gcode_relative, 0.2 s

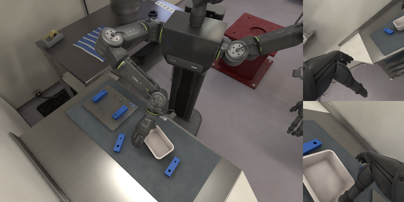R 538 -11 94, 2 1 -100, 98 -21 2, 81, tips 12 -20 98, 18 99 98, 3 100 99, -10 100 96, -23 96 79. L 324 467 273, 0 0 -100, -100 0 0, 81, tips 13 10 103, 18 -89 104, 3 -90 105, -11 -90 102, -24 -88 86. Base. Camera 825 150 844, -52 -25 -82, -43 90 0

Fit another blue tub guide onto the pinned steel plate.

T1 G91 G1 X18.5 Y53.7 Z0.8 A-0.5 B0.3 C0.3 S80.6
